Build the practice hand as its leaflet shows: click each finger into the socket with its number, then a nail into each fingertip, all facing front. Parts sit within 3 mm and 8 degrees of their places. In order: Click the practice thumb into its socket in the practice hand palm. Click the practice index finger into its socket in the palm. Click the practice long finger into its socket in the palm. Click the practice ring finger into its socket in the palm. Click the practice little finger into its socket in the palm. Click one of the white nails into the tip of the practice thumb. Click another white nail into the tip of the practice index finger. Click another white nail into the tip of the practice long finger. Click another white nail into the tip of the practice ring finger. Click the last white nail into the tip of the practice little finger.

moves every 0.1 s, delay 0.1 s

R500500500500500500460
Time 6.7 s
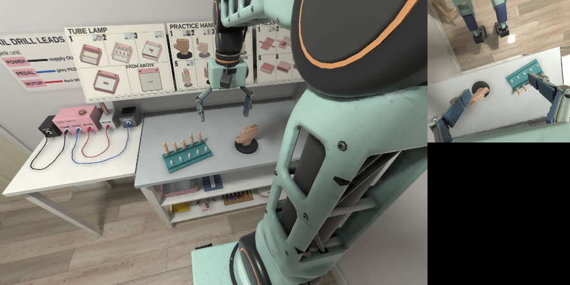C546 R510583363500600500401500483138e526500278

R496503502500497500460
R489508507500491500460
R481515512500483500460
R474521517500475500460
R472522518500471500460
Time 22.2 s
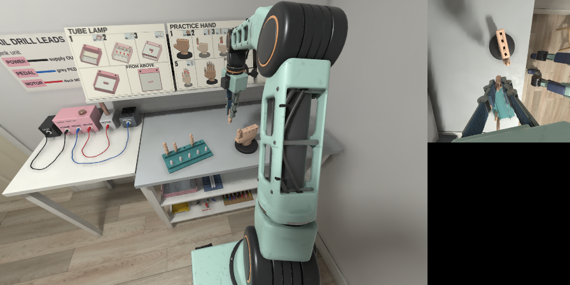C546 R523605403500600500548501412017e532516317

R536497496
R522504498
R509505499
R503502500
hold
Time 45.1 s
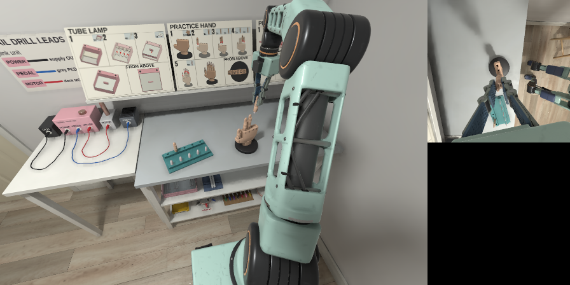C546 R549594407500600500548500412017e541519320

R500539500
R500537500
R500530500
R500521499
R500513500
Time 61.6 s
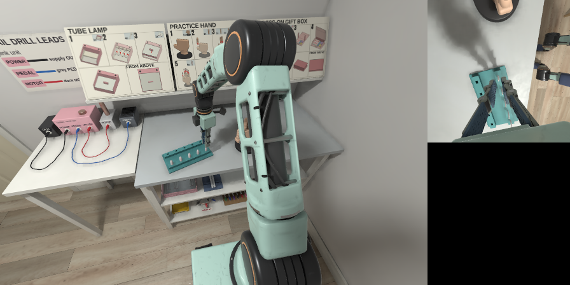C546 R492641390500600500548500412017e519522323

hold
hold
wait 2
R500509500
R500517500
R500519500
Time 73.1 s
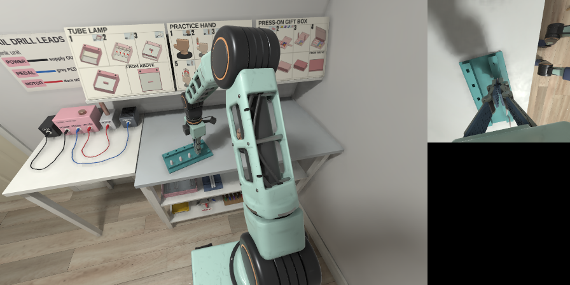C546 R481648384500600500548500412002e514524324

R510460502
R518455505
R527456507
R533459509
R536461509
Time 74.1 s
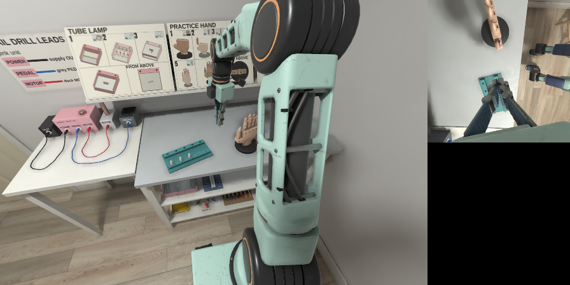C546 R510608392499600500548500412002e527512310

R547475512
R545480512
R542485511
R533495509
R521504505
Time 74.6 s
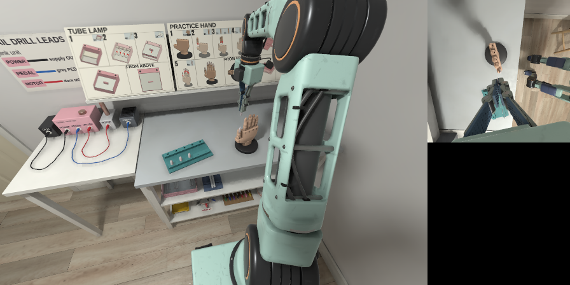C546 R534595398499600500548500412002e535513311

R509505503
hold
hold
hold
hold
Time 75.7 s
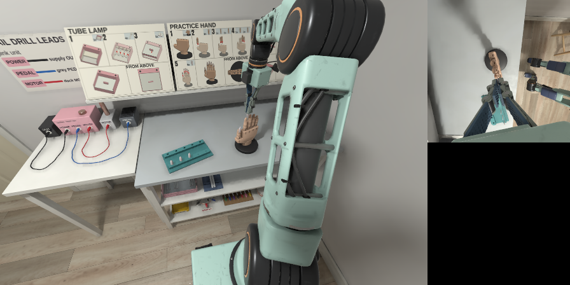C546 R540601400500600500548500412002e537514313

R500516500
R500511500
R500505500
hold
hold
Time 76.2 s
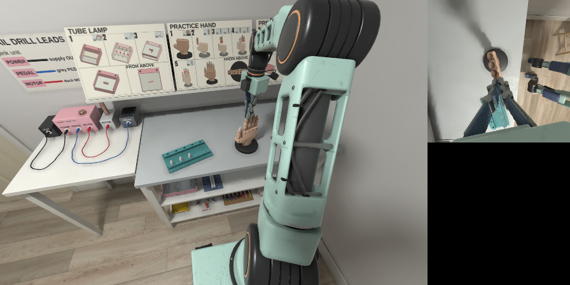C546 R540607399500600500548500412002e537515315

R499502501
R499505501
R499506501
R500505501
R499504501500499500500
R499504501
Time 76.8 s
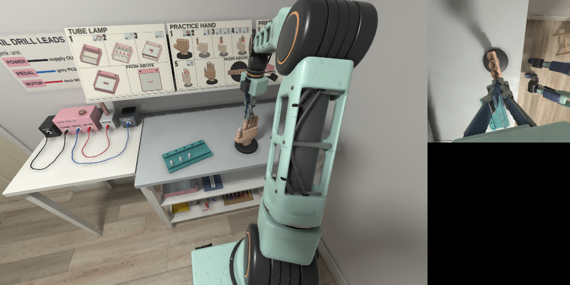C546 R539608400500600500548500412002e537515315

hold
hold
R499502501
R499500501
R499499501
hold
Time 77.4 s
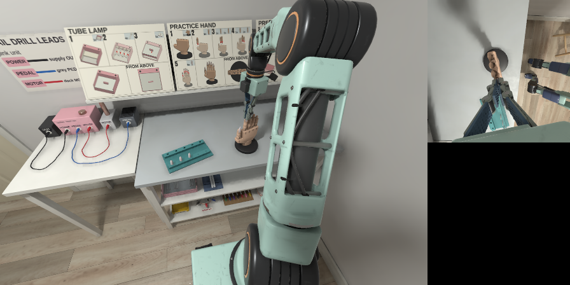C546 R539608400500600500549500413002e537516315

hold
R499499500500500500514
R499499500500500500508
hold
R501500500
R501495500
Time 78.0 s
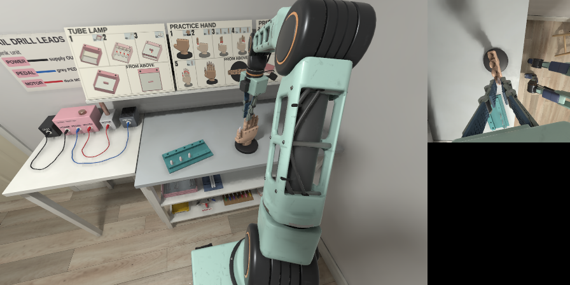C546 R539608400500600499549499413014e537516315

R500486500
R493475498
R482466495
R469471491
R458487487
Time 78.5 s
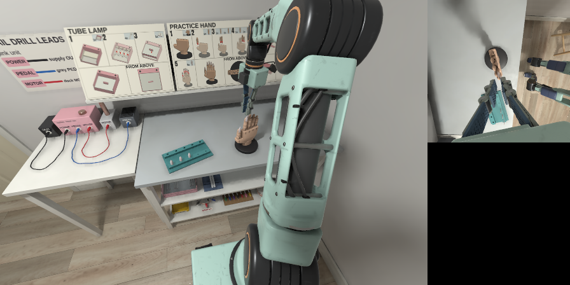C546 R536598399500600500549500413014e535513312

R451502485500500500503
R449512485
R451519485
R453524486
R455526486
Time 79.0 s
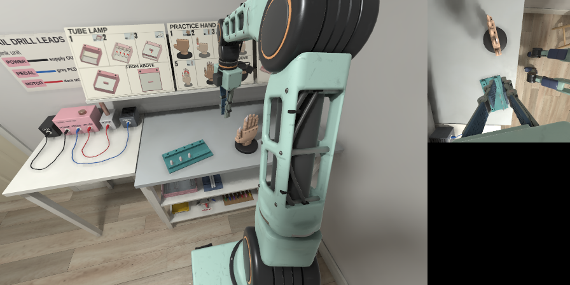C546 R511599391501600500549500413017e528510307

R456529486
R458532487
R459535488
R462536489500501501500
R465538489
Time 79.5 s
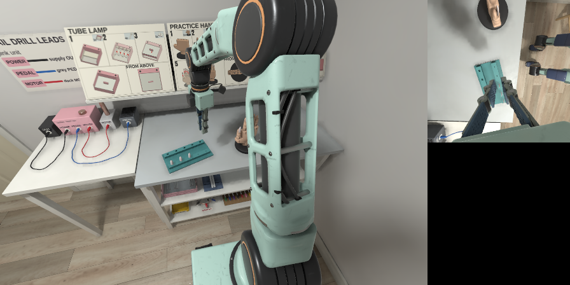C546 R487616384501600500549500413017e520512310

R469542490
R474544492
R483537495
R491528496
R497517498
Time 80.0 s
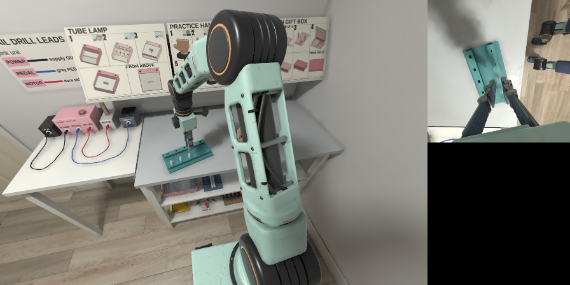C546 R472637380500600499548499412017e512519318

R499507500
hold
hold
hold
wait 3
R500509500
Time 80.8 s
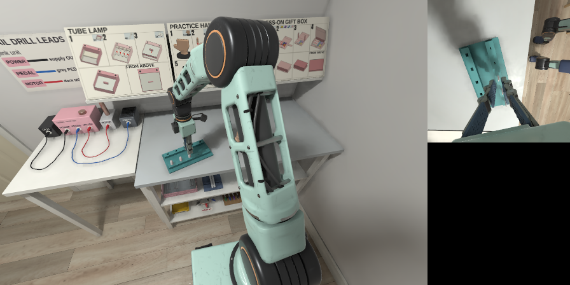C546 R471642379500600500548500412017e511521320

R500517500e493506505
R500519500
R500514500
R501508500
hold
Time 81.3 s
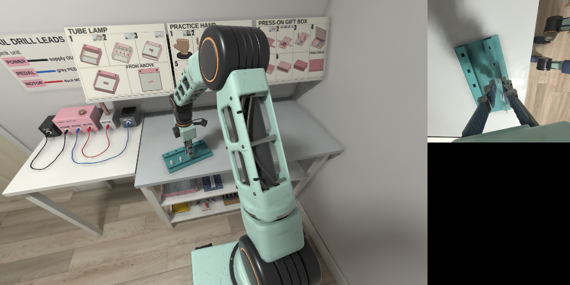C546 R471649379500600500548500412017e508524322

hold
R500500500500500500483
hold
hold
hold
hold
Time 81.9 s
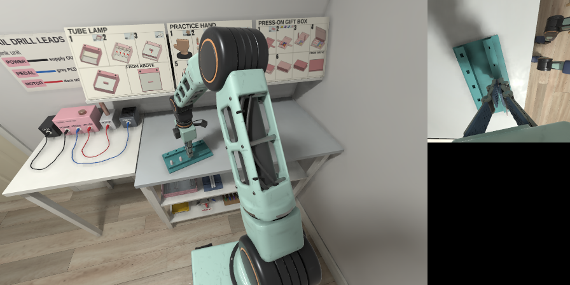C546 R472649379500600500548500412003e508524323

hold
hold
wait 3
R500492500
R500483500
R503471501
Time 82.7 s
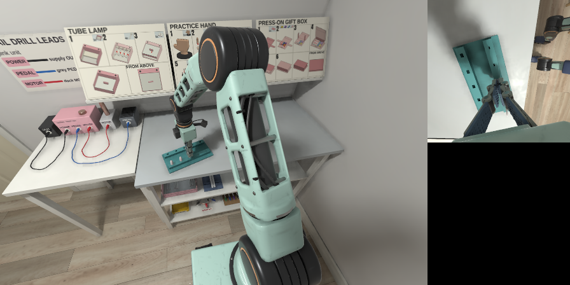C546 R472648379500600500548500412002e509523322

R508461502
R515456505
R522457507
R529459510
R533463511
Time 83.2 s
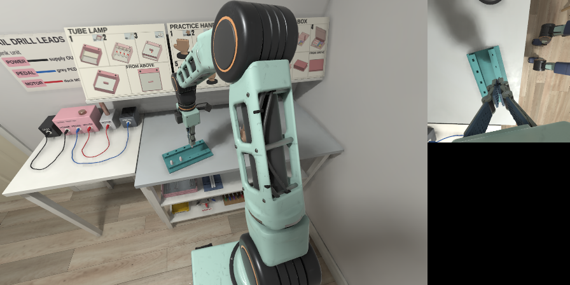C546 R478628381500600500548500412002e515516314

R536465512
R538468512
R540471512500499499500
R541472513
R542474514
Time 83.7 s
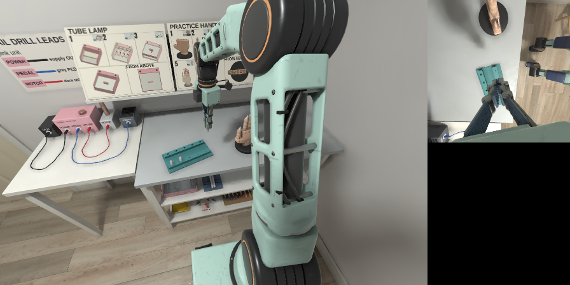C546 R498609387500600500549500413002e524511309

R544476515
R545477515
R545480514
R546482515
R546485515
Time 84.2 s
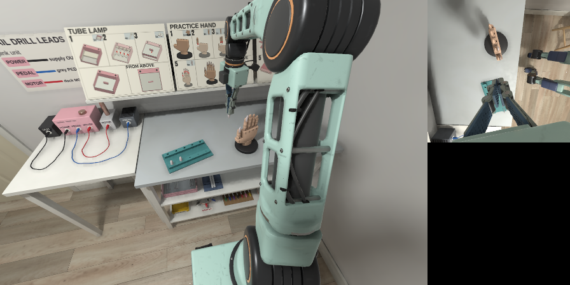C546 R521596395500600500549500413002e531511309

R546489515
R542495513
R530503510
R517509506
R508507502
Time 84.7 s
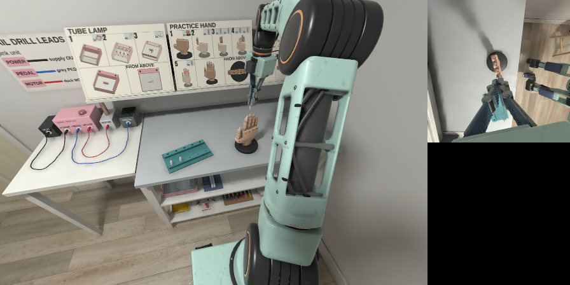C546 R543592402500600500549500413002e538515315

R502503500
hold
hold
hold
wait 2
R500507500
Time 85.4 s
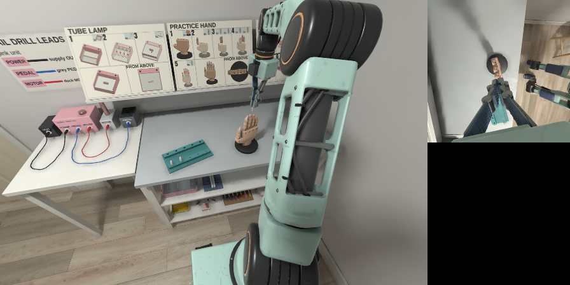C546 R545594403500600500549500413002e539516315

R500515500
R500521500
R500521500
R500516500
R500511500
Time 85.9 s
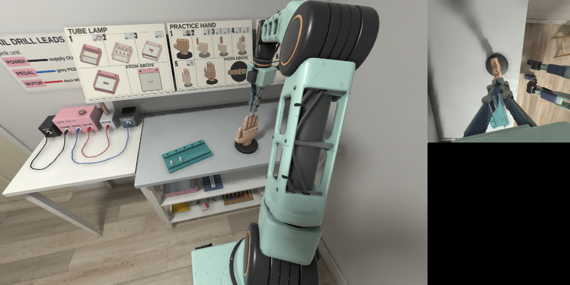C546 R545601403500600500549500413002e539517317

R500506499
hold
hold
R500502501
R499504502
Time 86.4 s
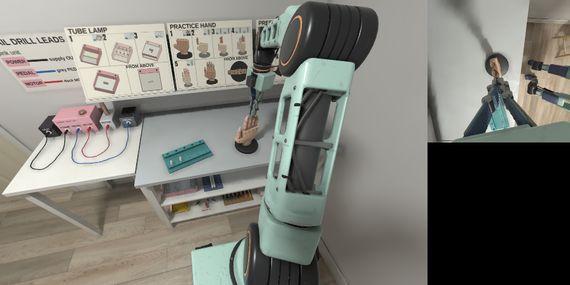C546 R545604402500600500549500413002e539517317

R499505502
R500504501
R500504500
hold
hold
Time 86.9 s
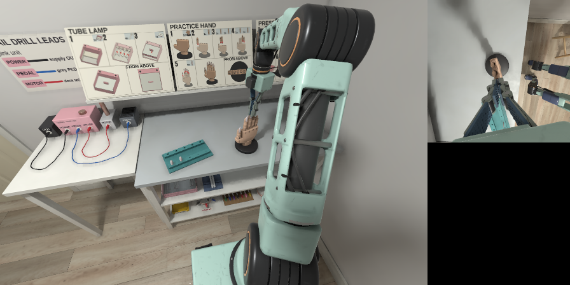C546 R545606403500600500549500413002e539517318

R500501501
R500499501
hold
hold
R500499500500500500514
R500499500500500500508
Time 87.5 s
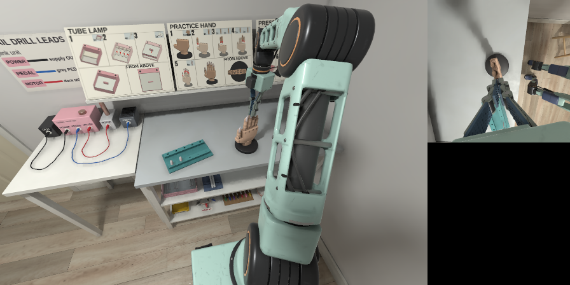C546 R545606403500600500549499413002e539517318

hold
hold
R500495500
R499485500
R492475497
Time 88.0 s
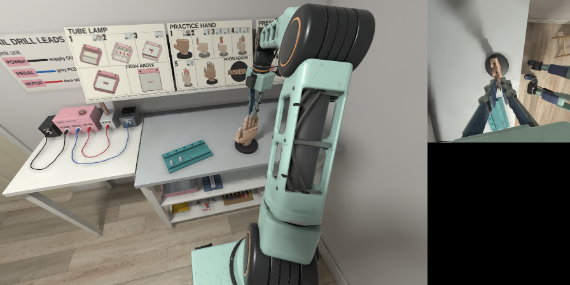C546 R545605403500600499549499413014e539517317

R479469493
R466474488
R456489484500500500500
R450503483500500500503
R449511483
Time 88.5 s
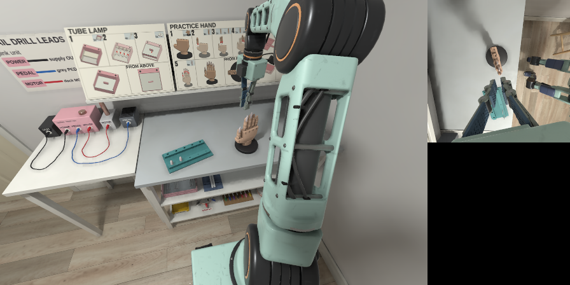C546 R532593398500600500549500413014e534512311

R452517483
R451521483
R453522484
R453524484
R456526484
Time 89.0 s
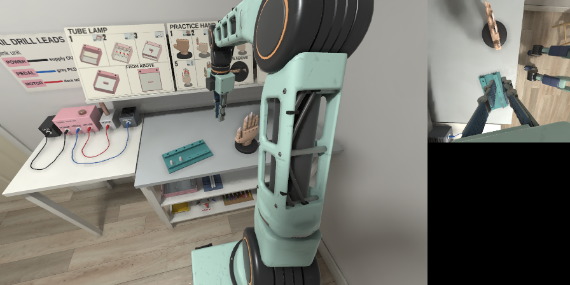C546 R505602389501600500549500413017e526510307

R455528484
R456530485
R458531485
R460533486500501501500
R461534486
